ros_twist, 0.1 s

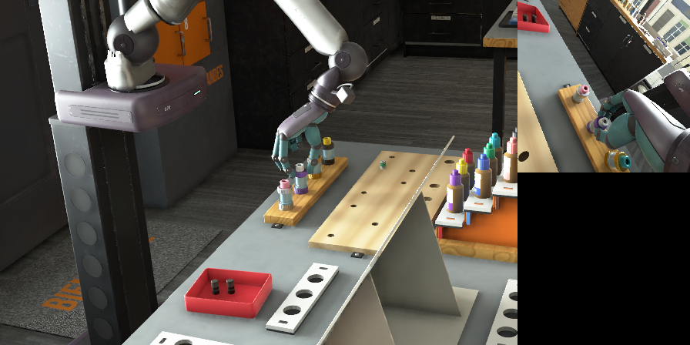R 505 -79 68, 2 -2 -100, -81 -59 -1, 21, tips 14 28 124, 23 64 125, 6 65 124, -10 43 56, -22 42 51. Base. Camera 1266 -1504 733, -48 79 -38, 87 49 -8

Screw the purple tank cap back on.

twist: {linear: {x: 0.000, y: 0.000, z: 0.000}, angular: {x: 0.01, y: -0.01, z: -0.07}}
gripper: {position: 0.006}
thumb: {thumb_x: 0.000, thumb_y: 0.000, thumb_z: 0.000}
index: {index_x: 0.000, index_y: 0.000, index_z: 0.000}
middle: {middle_x: 0.000, middle_y: 0.000, middle_z: 0.000}
ring: {ring_x: 0.000, ring_y: 0.000, ring_z: 0.000}
little: {little_x: 0.000, little_y: 0.000, little_z: 0.000}
cmd_vel: {linear: {x: 0.000, y: 0.000}, angular: {z: 0.00}}
